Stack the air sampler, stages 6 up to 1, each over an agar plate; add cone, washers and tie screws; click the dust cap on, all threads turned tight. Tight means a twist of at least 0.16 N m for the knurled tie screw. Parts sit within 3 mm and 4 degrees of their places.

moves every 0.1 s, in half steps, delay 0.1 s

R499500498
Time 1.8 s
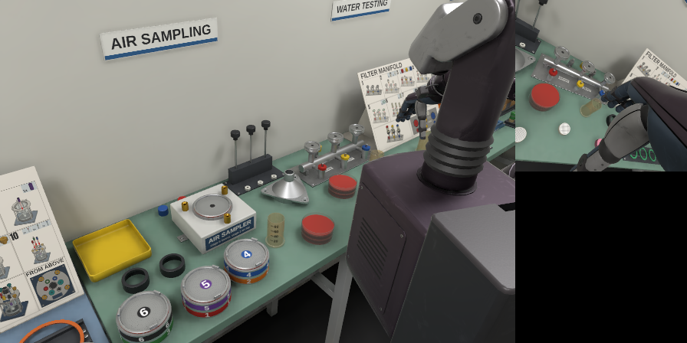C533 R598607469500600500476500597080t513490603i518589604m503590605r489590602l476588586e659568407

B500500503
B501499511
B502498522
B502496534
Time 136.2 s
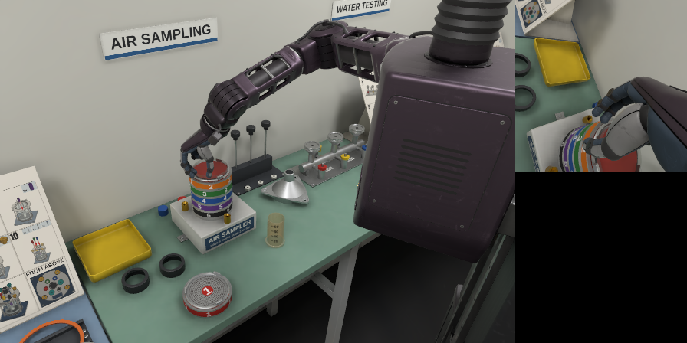C533 R469624437514599499405514529026t512520604i520558605m505558605r492534556l482532550e540557465

R480580388495474478500t500499500i500501500m500501500
R480580388495476478500t500503500i500499500m500498500l500500499e420542432
R482582387495476478500t501506499i499497500m500496500r500500498l500500498
R481580392496476480500t500500501i500500501m500499501r500500501l500500501
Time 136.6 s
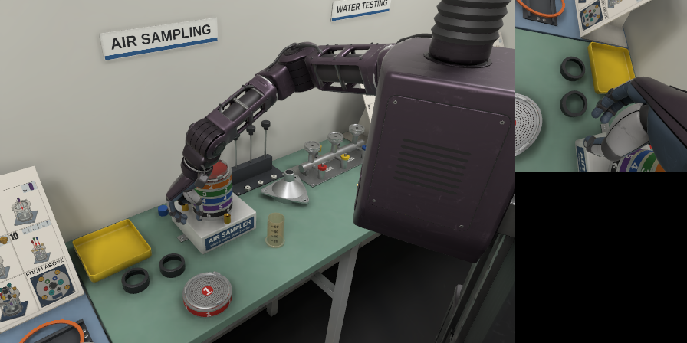C533 R465640415529596499405529512023t513522604i520557605m505559604r492534555l482533549e524566454

R482578402497476481500t500501500i500499500r500500501l500500501
R486570422498480486500t500497501i500502500m500500501
R492558451499486490500t500498500i500501500
R498542476500492494500
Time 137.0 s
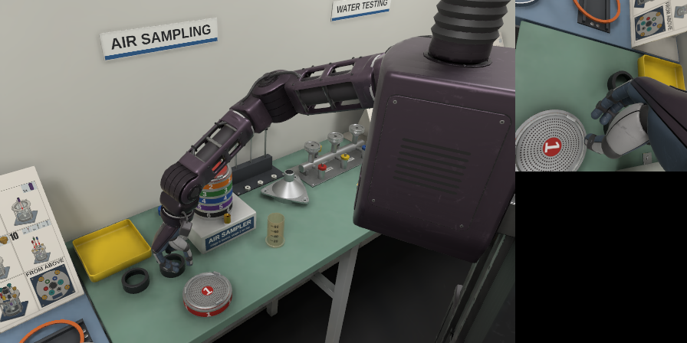C533 R462656397541591502409541497019t513524604i520555605m505557605r492534555l482533550e512576437

hold
hold
hold
hold
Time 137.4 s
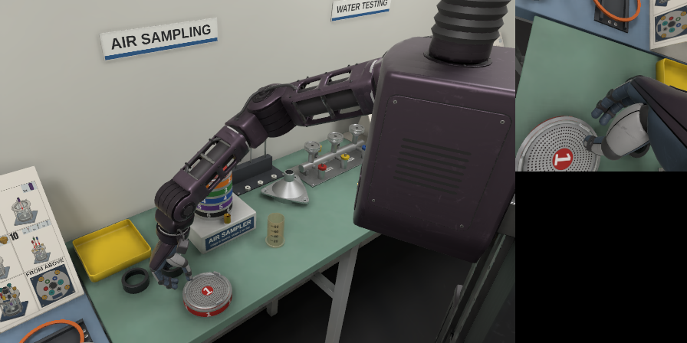C533 R462661394544590503410544493021t513522604i520557605m505556606r492534555l482533550e510580432

R503512497500496500500
R505526493500490500500
R505536493500490500500
R503538495500492500500e500518482
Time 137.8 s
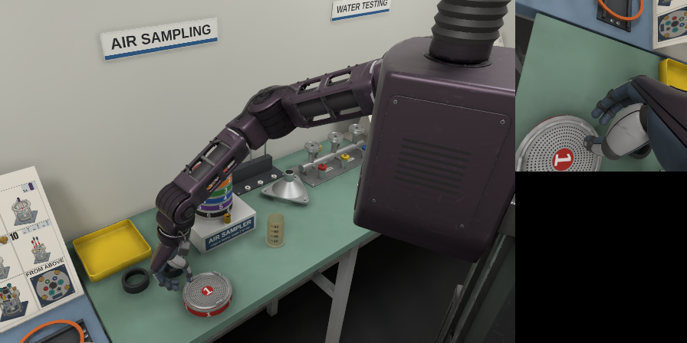C533 R462663394544590505411544491022t513522604i520557605m505556606r492534555l482533550e510581431

R503532497e498514483
R502524499
R502512499
R500504497
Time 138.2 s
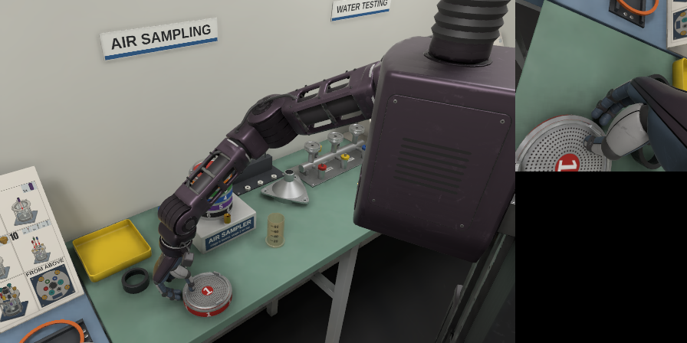C533 R463670393544590506411544488022t513522604i520557605m505556606r492534555l482533550e510585428

R500500497
Rt500504500i500495500m500494500
hold
Rt500504501i500495500m500494500
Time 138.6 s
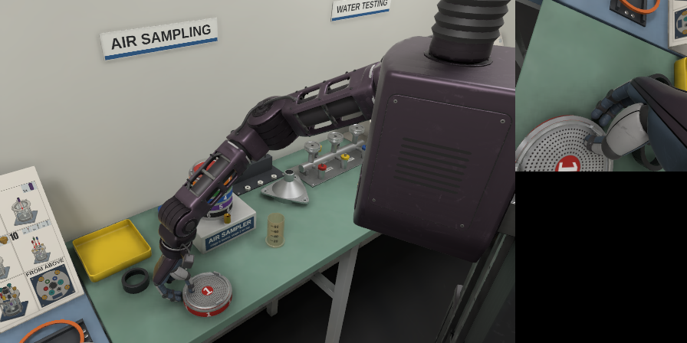C533 R463671393544590506411544488017t513524604i520554606m505553606r492534555l482533550e511585428

Rt500504501i500494500m500494500
Rt500505500i500495500m500494500
Rt500507499i500494500m500499499
Rt500509499i500494500
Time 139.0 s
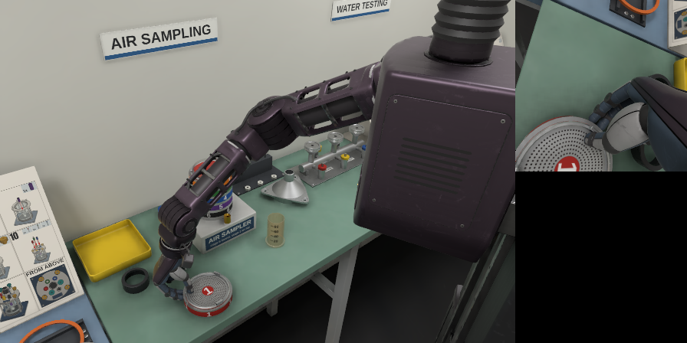C533 R462670393544590506411544488010t513526605i520548606m505548607r492534555l482533550e510585428

Rt500506498i500498499m500496498
Rt501510497i499496498m500494499r500500499l500500499
Rt501515495i498494497m500492498r500500497l501500498
Rt501516495i498494497
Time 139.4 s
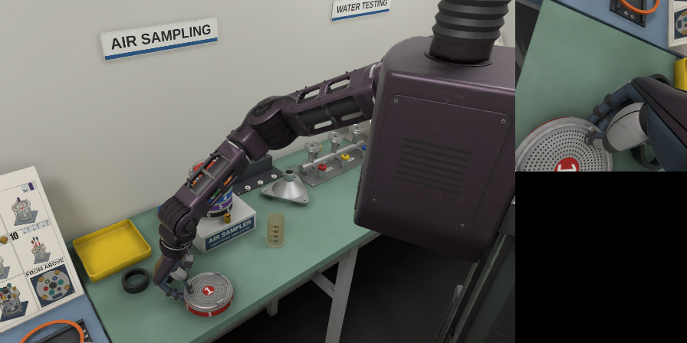C533 R462670393544590506411544488008t513526605i520547606m505547606r492534555l482533550e510585428

Rm499493497l501500498
Rr500500498l500500498
Rr500500498
hold
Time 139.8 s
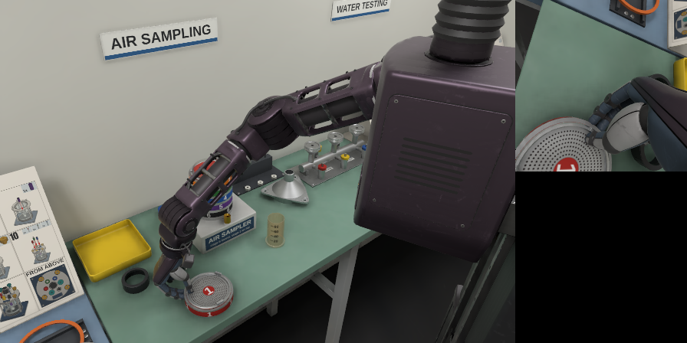C533 R463670393543590506411544488007t512527605i519546605m505547606r492534552l482533547e511585428

Rt502516495r500500498l500500498
R502492499
R502476499
R499446498m500492496r500501498l500501498
R499414498
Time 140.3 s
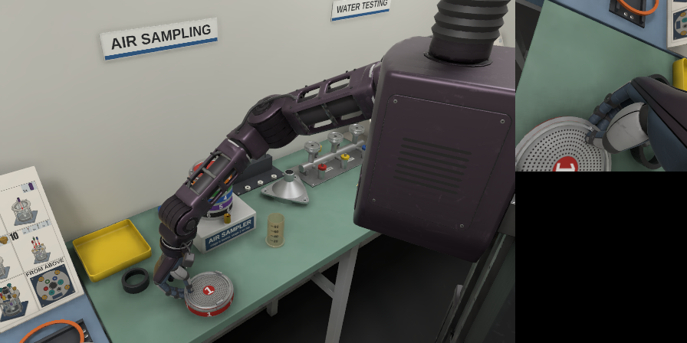C533 R463669393543590506411544487007t513527605i519547605m505547606r492533550l482533545e511584429

R500390497e493432541
R502376499e493424541
R500374500499502498500t501515495i499495499r500501499l500501499e494422536
R501378502
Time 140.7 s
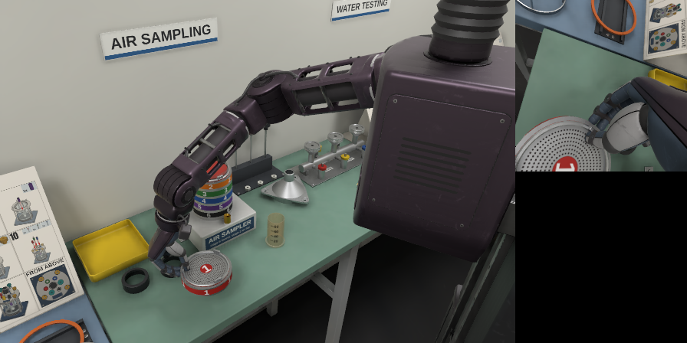C533 R462649393543590506411543488007t513527605i519546605m506547606r492534548l482534543e510572436

R501392510
R500408521
R498428541
R498446559
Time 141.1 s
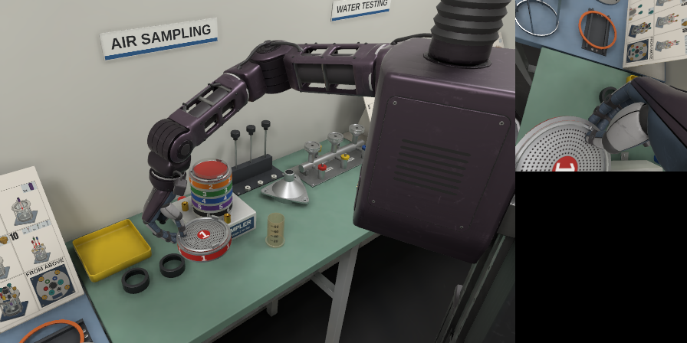C533 R462628396543590505411543488006t513528605i520547606m506547606r492535547l482535542e511560443

R498462581
R497474600502502499500e538482541
R497482613e540482540
R497486622m499491495r499501500
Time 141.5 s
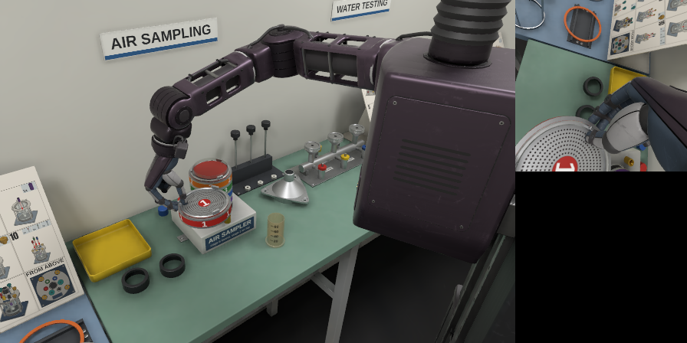C533 R462620411543590505411544488006t513528605i520547606m506547606r492535547l482535542e517555450

R497488622
R497486622500502500500
R497490619
R497494616
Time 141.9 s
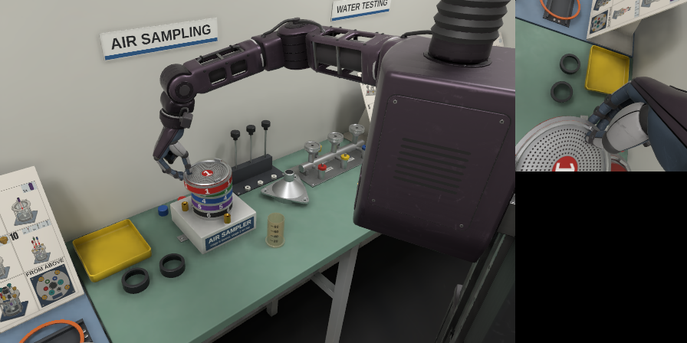C533 R461618435544590505411544489006t513528605i519547606m505547606r491536547l482535542e525554457

R499506593
R498518559
R499520527
R501512507
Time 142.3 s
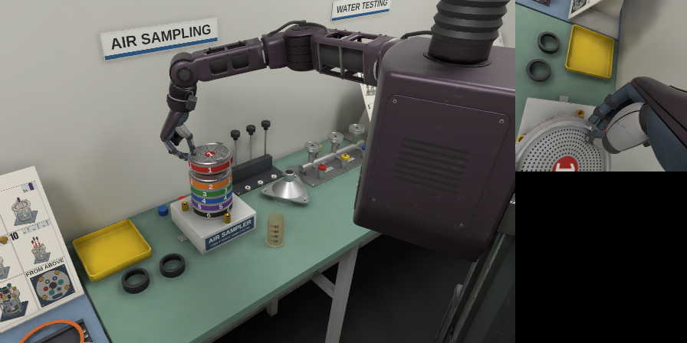C533 R460619455544590504411544490006t513528605i519547606m505547606r491536547l481535542e527556459

hold
hold
hold
R497508497498500504500
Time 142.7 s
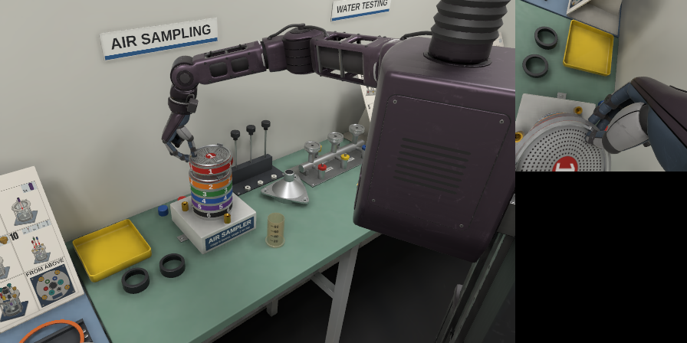C533 R460621456544590504411544490006t513528605i519547606m505547606r491536547l481535542e527557458

R495518497497500508500e504508502
R496524498e502512499
R499522498e500510497
R500514497t500514496i500495498m499491495e500508497
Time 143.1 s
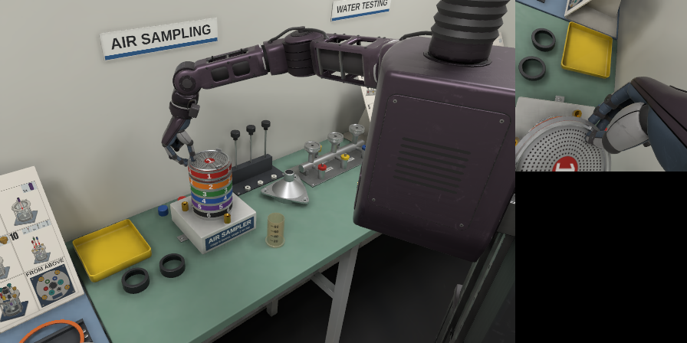C533 R460624456540592503409540489006t513528605i519547606m505547606r491536547l481535542e527558458

Re499502498
hold
hold
hold
R502500496500500500500t500507498i499498499m500496498
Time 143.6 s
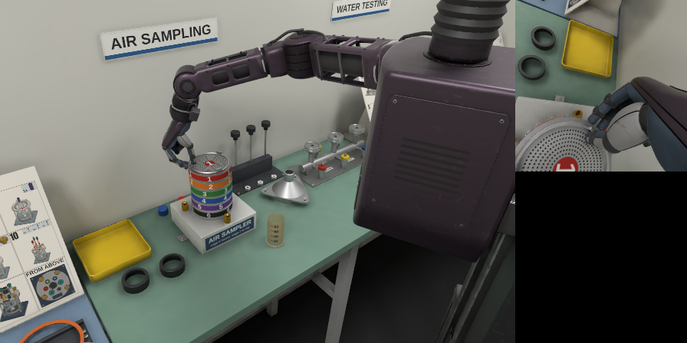C533 R459626456540592503409540489006t512527605i521546605m505546605r491536547l481535542e527559458

Rt501500500i499500500m500500501
Rt500498500i500502500m500502500
R500494497t500496500i500504500m500505500
R500486497t500492499i501510500m500510499r500500501l500500501
R500474497t500494499i500509500r500499504l501498504
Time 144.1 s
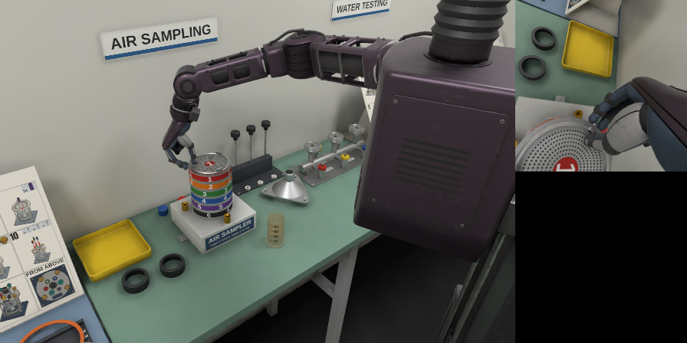C533 R459626456540592503409540489013t512524605i520549605m505550605r491536547l481535542e527559458

R502468499t500498499i500506500r500499503l500499503
R502466499t500502500r500499505l501499505
R502476499r500500503
Rl501499503
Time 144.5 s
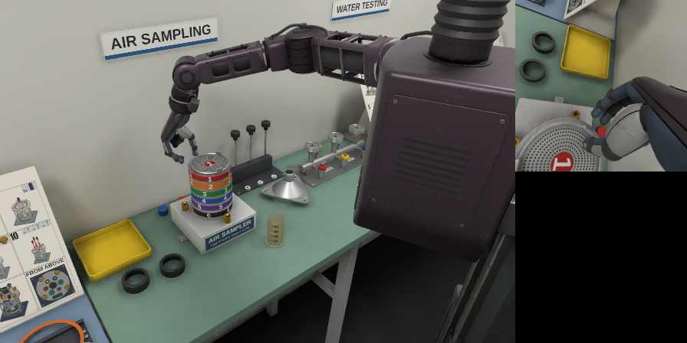C533 R460620456540592503409540489023t512521605i520557605m505557605r491535552l482533547e528557459

Rr500500502
Rl500500501
Rl500500501
R502488496500500503500t500488500i500512500m500511500r500499501
R502464496m500512500
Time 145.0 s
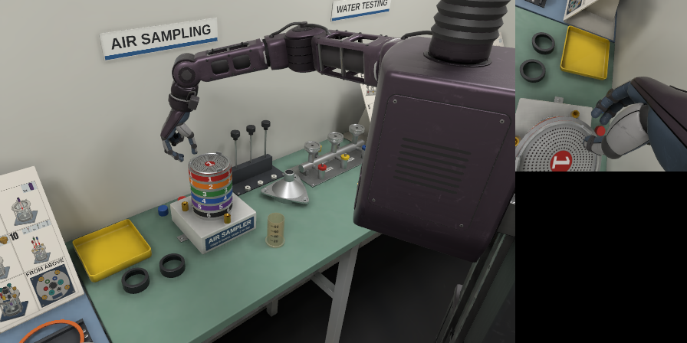C533 R459619456540592503409540489023t512522605i520557605m505557605r491535555l482533550e528556459

R506442500500502506500
R514432504499502508500
R529442512499502508500
R541460520499502508500e554476530
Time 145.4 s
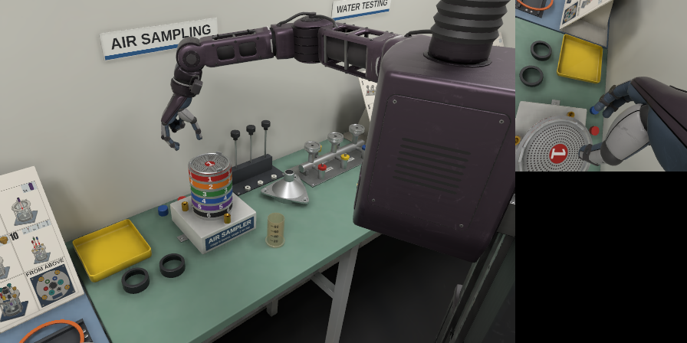C533 R461609457536593502407536490046t512510605i520569605m505569605r491534555l482533550e532552462

R556488528501502507500
R569510538499502508500
R586532545499502511500
R601548553499502514500
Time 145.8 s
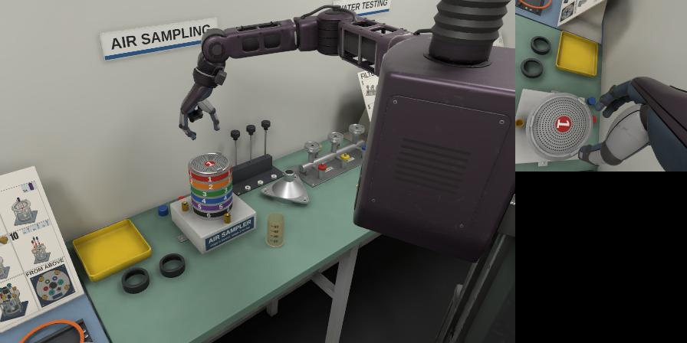C533 R472608463530595502405530491046t512510605i520569605m505569605r491534555l482533550e545550468

R612556559499502514500
R616558561499502514500
R613556561499502514500
R612556559500502516500
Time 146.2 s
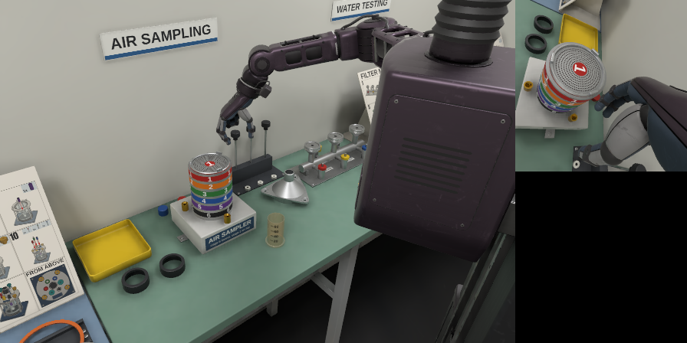C533 R494619475520598501402520492046t512510605i520569605m505569605r491534555l482533550e568554472

R610556561500502516500
R609556559500502516500
R598556553499502514500
R584560546500502513500
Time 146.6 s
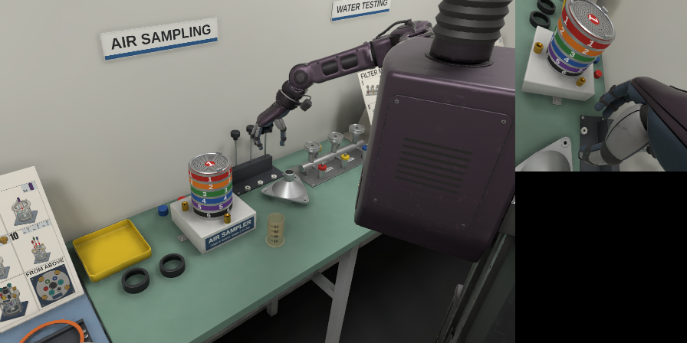C533 R515630487510600500401510493046t512510605i520569605m505569605r491534555l482533550e588556470

R564564535501502510500
R545570525501502510500
R527570513501500507500
R514564507502500506500
